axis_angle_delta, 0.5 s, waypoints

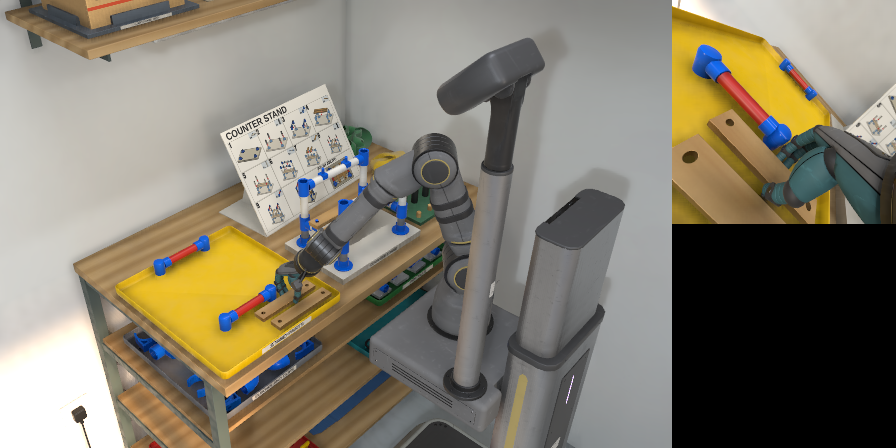R 408 204 18, 0 0 -100, 100 -1 0, 29, tips 13 18 105, 18 60 106, 4 60 106. Base. Camera -541 1062 1097, 56 -60 -57, -73 -68 0

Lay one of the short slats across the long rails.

position: 0.0 -0.1 1.5; gripper: 1.3; thumb: 0.1 1.9 -0.5; index: -0.1 -1.3 -0.4; middle: 0.0 -0.6 -0.3
base: 0.0 0.0 0.0
